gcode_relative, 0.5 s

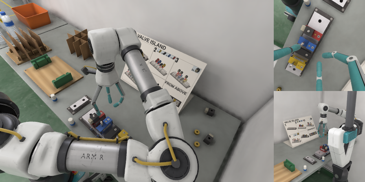R 369 -198 159, -2 0 -100, 100 -2 -2, 51, tips 0 -65 200, 13 7 199, -14 7 199. Base. Camera 134 -531 696, 51 42 -75, 65 -76 2

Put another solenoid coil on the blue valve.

G91 G1 X27.4 Y-57.5 Z-1.2 A-0.4 B-0.5 C-29.6 S50.8
M100 (base) 0.0 0.7 0.0
